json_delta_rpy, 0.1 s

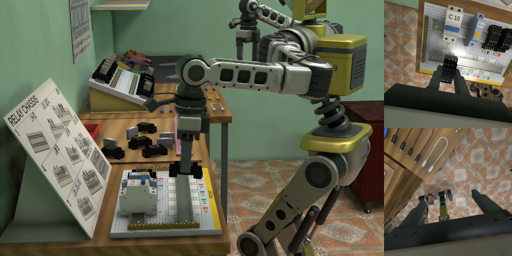R 384 -242 204, 0 0 -100, 0 -100 0, 110. L 37 683 125, 7 5 -100, 59 -81 0, 28. Base. Camera -574 1546 515, 54 -79 -28, -83 -56 -1

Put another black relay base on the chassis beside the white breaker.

{"left": {"position": {"x": -2.4, "y": 2.5, "z": -12.0}, "rotation": {"roll": 0.2, "pitch": 0.0, "yaw": 0.4}, "grip": 0.01}}
